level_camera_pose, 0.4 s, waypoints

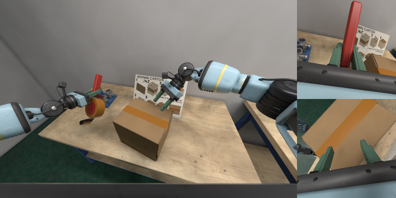R 55 369 378, -61 74 -27, -41 0 91, 64. L -304 348 462, 51 17 84, 86 -15 -49, 22. Base. Head 0 41. Camera 1438, 0 66 75, 100 0 0
R514592344439574473459500591064 L424587366551517584586485451022 B500500500 E500500

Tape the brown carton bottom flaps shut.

R519591339430569481474501597064 L421594363557538573579499439000
